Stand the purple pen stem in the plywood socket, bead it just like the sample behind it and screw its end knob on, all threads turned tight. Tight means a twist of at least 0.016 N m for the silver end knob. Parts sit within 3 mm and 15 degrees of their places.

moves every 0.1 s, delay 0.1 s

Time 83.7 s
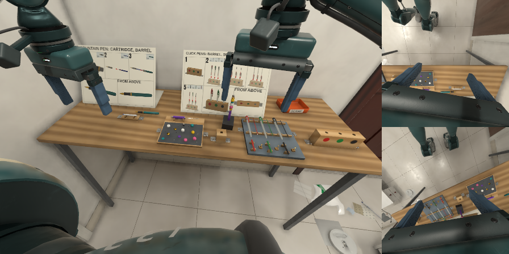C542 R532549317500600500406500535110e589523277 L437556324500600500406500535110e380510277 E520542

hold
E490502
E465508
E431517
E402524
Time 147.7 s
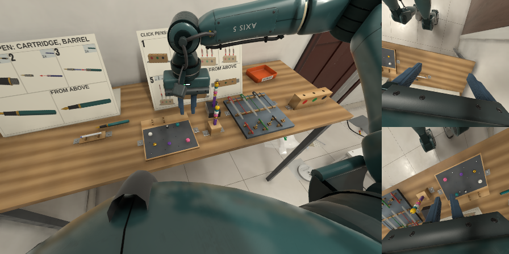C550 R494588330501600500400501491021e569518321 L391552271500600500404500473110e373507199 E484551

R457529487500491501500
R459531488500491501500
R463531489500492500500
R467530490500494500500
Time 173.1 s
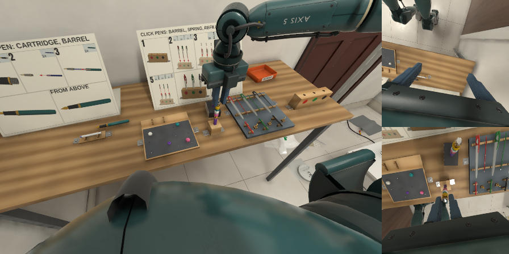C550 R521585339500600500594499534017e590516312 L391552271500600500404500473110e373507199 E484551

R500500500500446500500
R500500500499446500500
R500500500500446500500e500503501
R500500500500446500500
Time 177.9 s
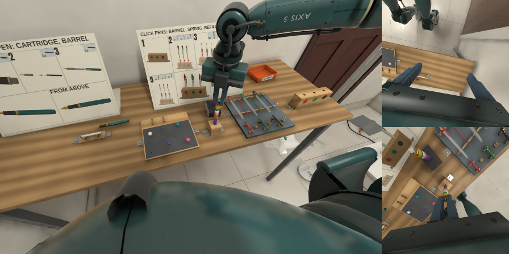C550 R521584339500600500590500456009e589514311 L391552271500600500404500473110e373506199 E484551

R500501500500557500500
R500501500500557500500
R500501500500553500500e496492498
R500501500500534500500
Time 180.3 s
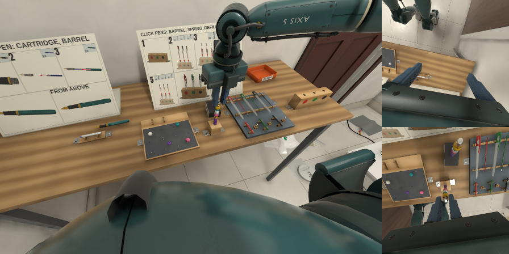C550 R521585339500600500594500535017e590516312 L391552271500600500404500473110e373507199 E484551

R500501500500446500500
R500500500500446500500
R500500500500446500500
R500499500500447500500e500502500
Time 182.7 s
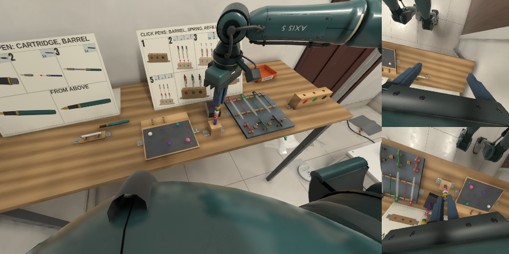C550 R521585339500600500432500427009e591524313 L391552271500600500404500473110e373507199 E484551

R500500500500504500500
R500500500500523500497
R500500500500545500500e500495499
R500500500500556500500
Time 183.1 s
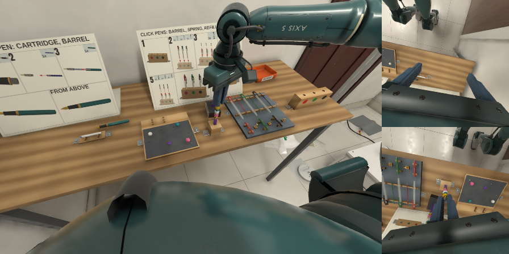C550 R521585339500600500423500436009e591524313 L391552271500600500404500473110e373507199 E484551

R500500500500557500500
R500500500500558500500
R500500500500558500500e499494499
R500500500500558500500
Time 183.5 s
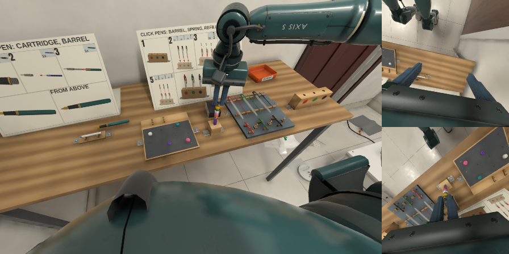C550 R521585339500600500401500513009e591523313 L391552271500600500404500473110e373507199 E484551

R500500500500558500500
R500500500500558500500e499494499
R500500500500558500500
R500501499500558500500
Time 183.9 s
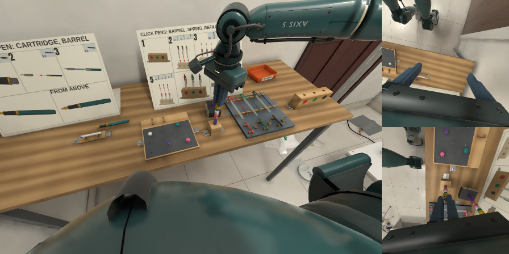C550 R521585339500600500452500588009e591520313 L391552271500600500404500473110e373506199 E484551

R500501499500558500500
R500501499500558500500e499494499
R500501500500558500500
R500501500500558500500
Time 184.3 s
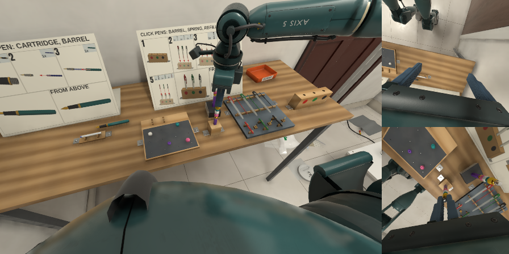C550 R521585338500600500533500594009e590519312 L391552271500600500404500473110e373507199 E484551

R500501500500558500500
R500501500500557500500e497493499
R500501500500557500500
R500501500500558500500
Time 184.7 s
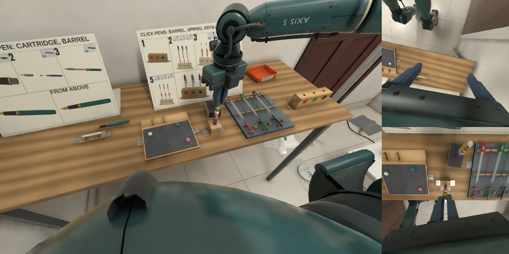C550 R521585338500600500592500539009e590516312 L391552271500600500404500473110e373507199 E484551

R500501500500558500500
R500501500500558500500e497492499
R500501500500558500500
R500501500500558500500
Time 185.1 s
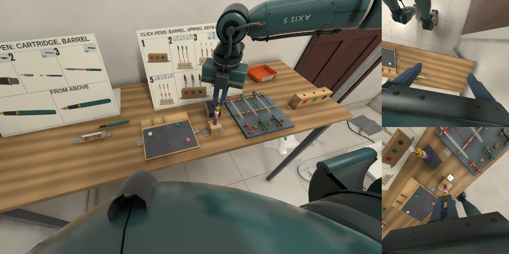C550 R521585339500600500591500458009e589514311 L391552271500600500404500473110e373507199 E484551

R500501500500558500500
R500501500499557500500e496492498
R500501500499554500500
R500501500500535500500
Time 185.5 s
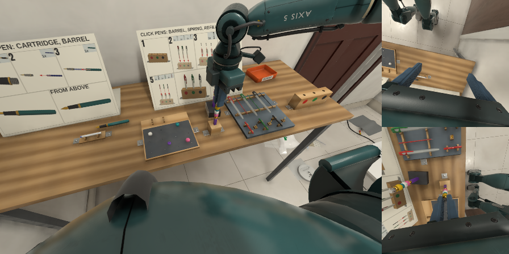C550 R521585339500600500539500408009e588511311 L391552271500600500404500473110e373507199 E484551

hold
R501501500500502500500
hold
R500501500500500500508
hold
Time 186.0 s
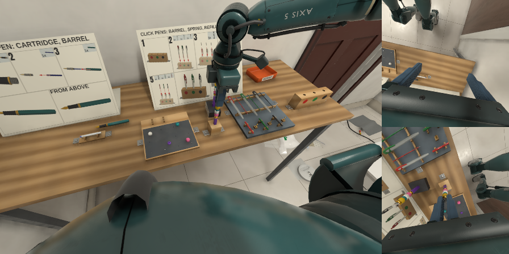C550 R521585339500600500509500400009e588509310 L391552271500600500404500473110e373506199 E484551

hold
hold
R500499500500496500500
R500499500500477500500
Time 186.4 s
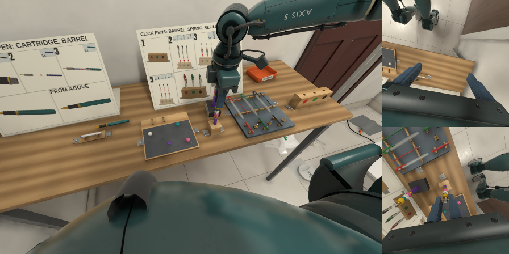C550 R521585338500600500509500400017e588509310 L391552271500600500404500473110e373506199 E484551

R500500501500457500500
R500500500500448500500
R500500500500446500500e502504501
R500500500500445500500
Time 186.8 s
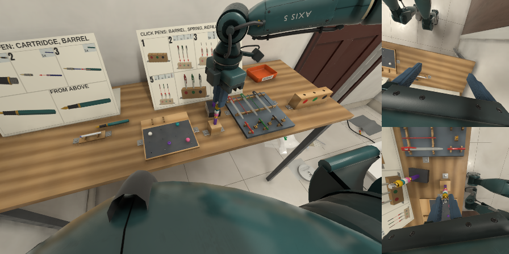C550 R521585338500600500556500417017e588512311 L391552271500600500404500473110e373506199 E484551

R500500501500445500500
R500501500500444500500
R500501500500445500500e501505501
R500500500500445500500
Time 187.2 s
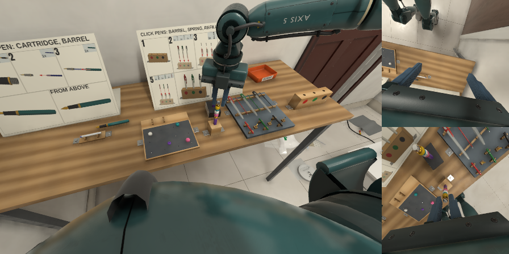C550 R521585339500600500598500483017e589515312 L391552271500600500404500473110e373507199 E484551

R500499500500445500500
R500500500500445500500
R500501500500445500500e501503501
R500500500500445500500
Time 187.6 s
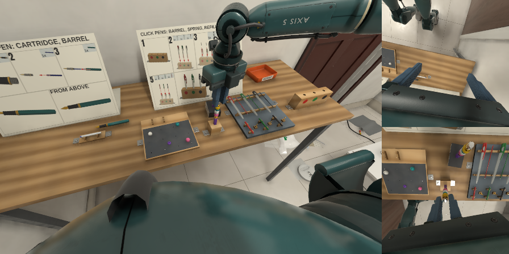C550 R521585338500600500581500558017e590517312 L391552271500600500404500473110e373506199 E484551

R500500500500445500500
R500500500500445500500
R500500500500445500500e501503500
R500500500500445500500
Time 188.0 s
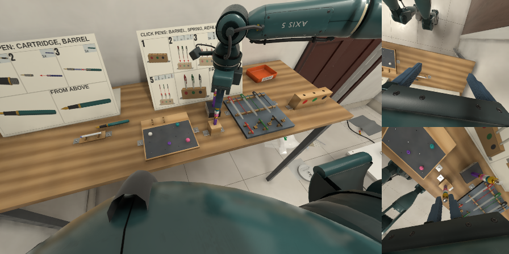C550 R521585338501600500526500597017e590519313 L391552271500600500404500473110e373507199 E484551

R500500500500445500500
R500500500500445500500
R500500500500445500500e499502501
R500500500499445500500
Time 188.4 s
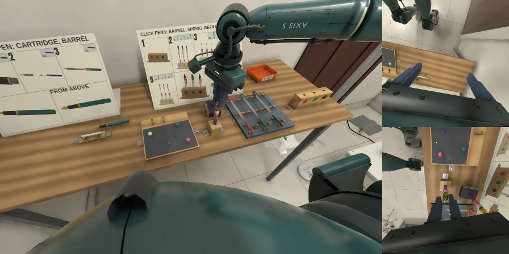C550 R521585339500600501440500580017e591521313 L391552271500600500404500473110e373506199 E484551

R500500500499445500500
R500501500500445500500
R500500500500445500500e501502500
R500500500500445500500
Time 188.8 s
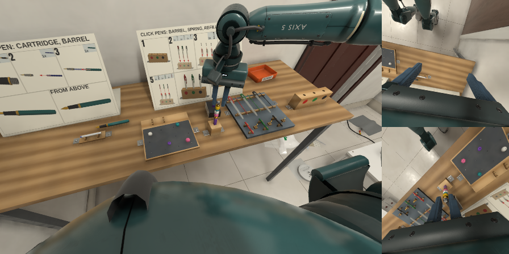C550 R521585339500600500403500523017e591523313 L391552271500600500404500473110e373507199 E484551

R500499501500448500500
R500500500500467500500
R500500500500487500500
hold
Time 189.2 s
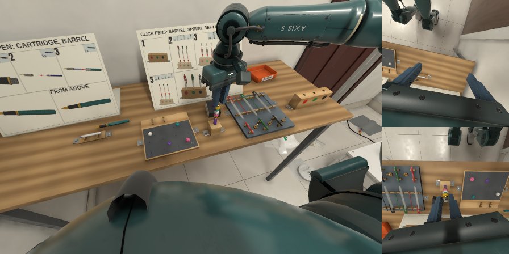C550 R521585339500600500414500448017e591524313 L391552271500600500404500473110e373507199 E484551

hold
R500500500500500500490
hold
hold
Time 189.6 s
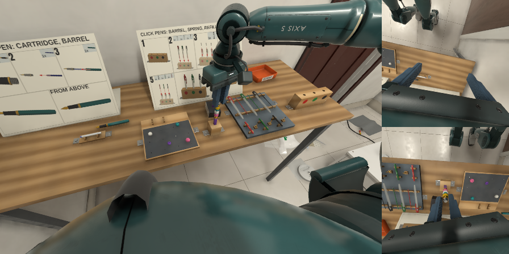C550 R521585339500600500416500446012e591524313 L391552271500600500404500473110e373506199 E484551

hold
R500500500500504500500
R500500500500522500497e500495499
R500500500500541500497
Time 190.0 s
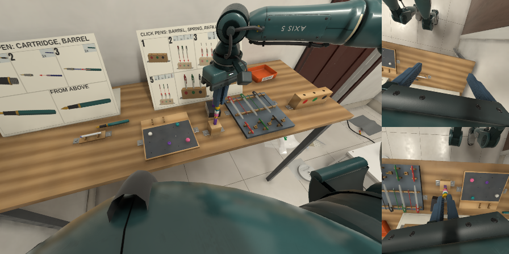C550 R521585339500600500413500451009e591524313 L391552271500600500404500473110e373506199 E484551

R500500500500551500497
R500500500500553500497
R500500500500553500497e500495499
R500500500500553500497
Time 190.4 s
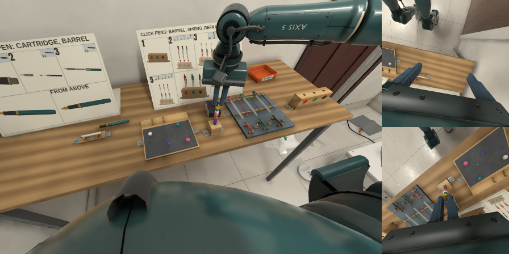C550 R521585339500600500402500521009e591523313 L391552271500600500404500473110e373506199 E484551

R500500500500552500497
R500500500500553500497
R500500500500553500497e499494499
R500500500500553500497
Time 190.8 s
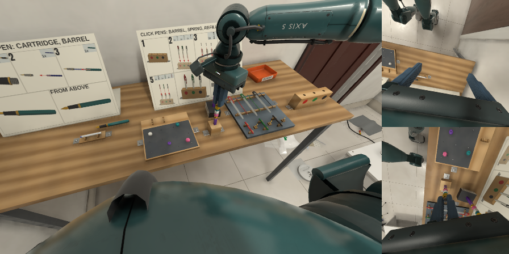C550 R521585339500600500444500583009e591521313 L391552271500600500404500473110e373507199 E484551

R500500500500552500500
R500500500500553500500
R500500500500553500497e498494499
R500500500500552500497
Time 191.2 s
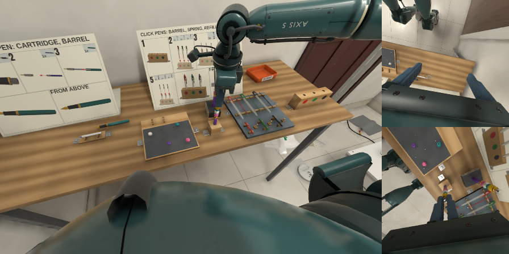C550 R521585339500600500517500599009e590520312 L391552271500600500404500473110e373507199 E484551

R500500499500553500497
R500500500500553500500
R500500500500553500500e498493499
R500500500500553500500
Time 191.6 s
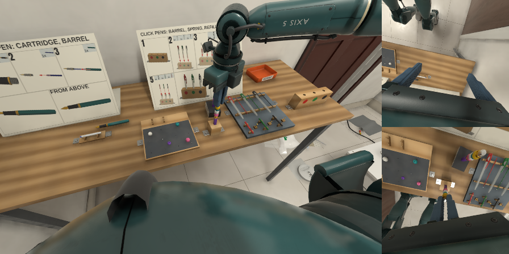C550 R521585339500600500581500559009e590518312 L391552271500600500404500473110e373506199 E484551

R500500500500553500500
R500500500500550500497
R500500500500537500497e498494499
R500500500500522500497
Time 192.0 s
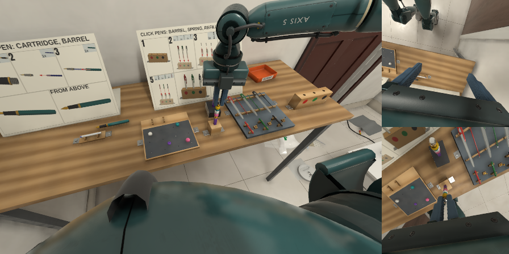C550 R521585339500600500600500498009e589515312 L391552271500600500404500473110e373506199 E484551

R500500500500514500500
R500500500500512500500
R500500500500512500500
R500500500500512500500
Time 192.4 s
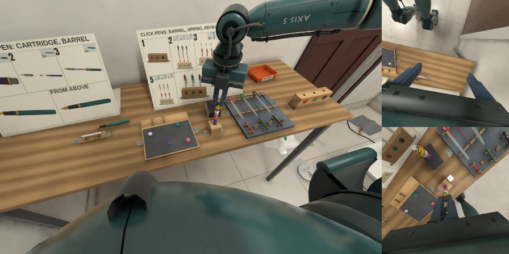C550 R521585339500600500595500470009e589514311 L391552271500600500404500473110e373507199 E484551

R500500500500513500500
R500499499500512500500
R500499499500509500500
R500499500500506500500
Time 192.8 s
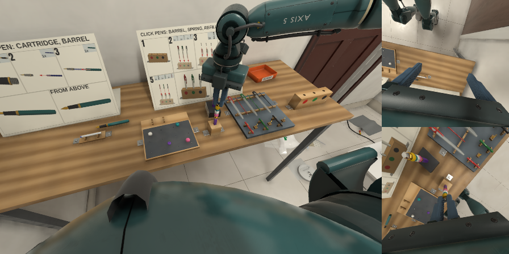C550 R521585338500600500589500455009e589514311 L391552271500600500404500473110e373507199 E484551

R500499500500504500500
R500500500500504500500
R500500500500504500500
R500500500500504500500
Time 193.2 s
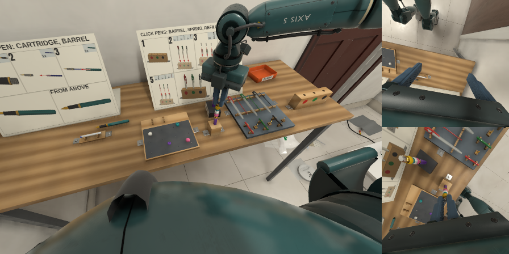C550 R521585338500600500586500448009e589514311 L391552271500600500404500473110e373507199 E484551

R500500500500504500500
R500500500500504500500
R500500500500504500500
R500500500500504500500
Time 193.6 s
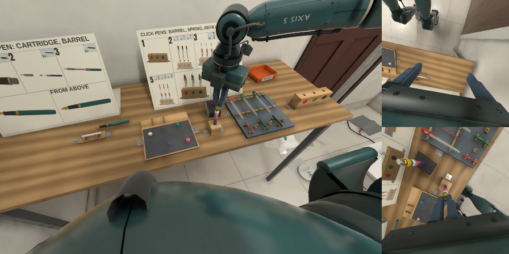C550 R521585339500600500582500443009e589513311 L391552271500600500404500473110e373507199 E484551

R500500500500504500500
R500500500500505500500
R500499500500508500500
R500500500500498500500
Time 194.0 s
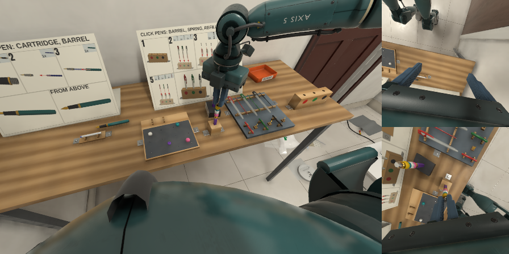C550 R521585339500600500579500438009e589513311 L391552271500600500404500473110e373507199 E484551

hold
hold
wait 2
R500500500500500500536
hold
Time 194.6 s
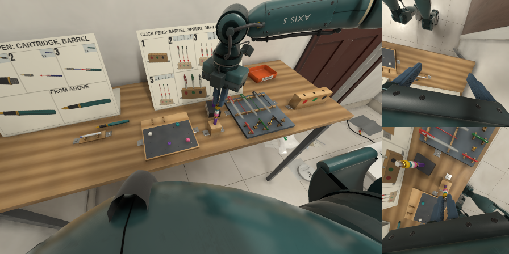C550 R521585339500600500580500440009e589514311 L391552271500600500404500473110e373507199 E484551

hold
hold
hold
hold
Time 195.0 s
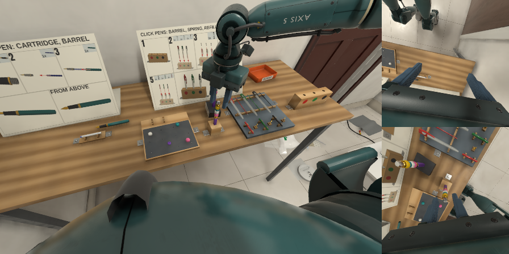C550 R521585339500600500580500440037e589514311 L391552271500600500404500473110e373507199 E484551

hold
hold
R500493500
R500481499
R501471496
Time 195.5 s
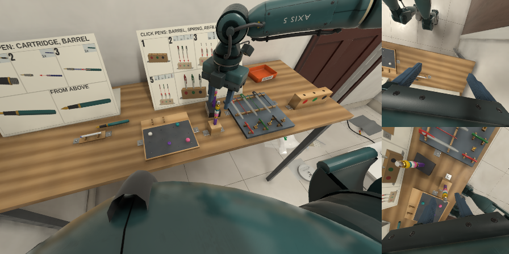C550 R521585338500600500580500440045e589513311 L391552271500600500404500473110e373507199 E484551

R503468490
R505469485
R506472483
R505478486
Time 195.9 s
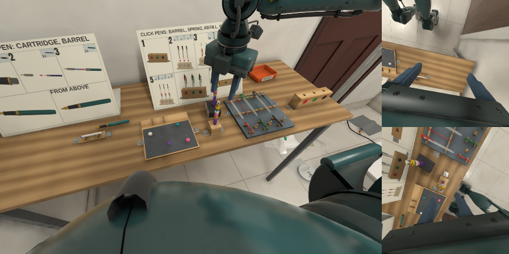C550 R522572335500600500580500440045e592509308 L391552271500600500404500473110e373507199 E484551

R503483490
R502489494e502493495
R501495497
hold
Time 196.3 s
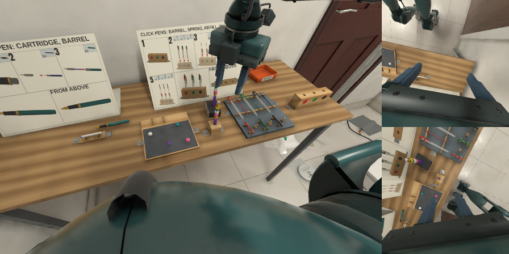C550 R523564330500600500580500440045e594507305 L391552271500600500404500473110e373507199 E484551

hold
hold
hold
hold
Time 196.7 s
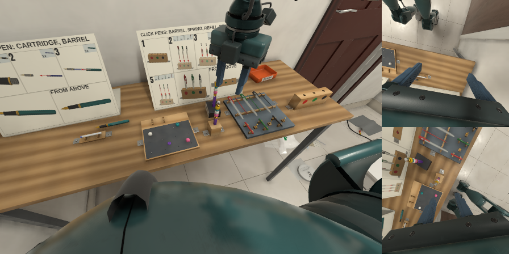C550 R523564330500600500580500440045e594506304 L391552271500600500404500473110e373507199 E484551

hold
hold
hold
hold
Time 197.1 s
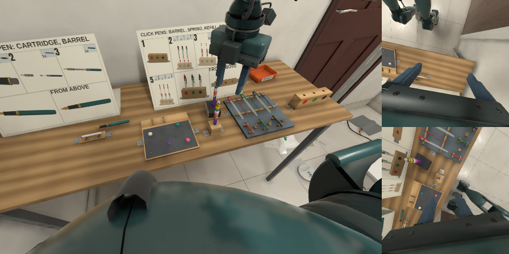C550 R523564330500600500580500440045e594506304 L391552271500600500404500473110e373507199 E484551

hold
hold
hold
hold
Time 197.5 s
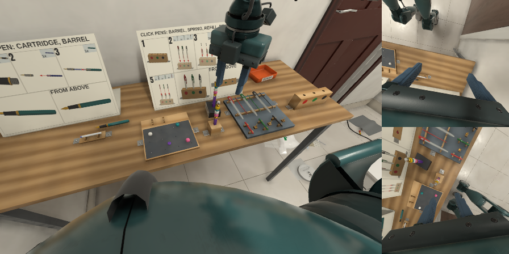C550 R523564330500600500580500440045e594506304 L391552271500600500404500473110e373507199 E484551

done
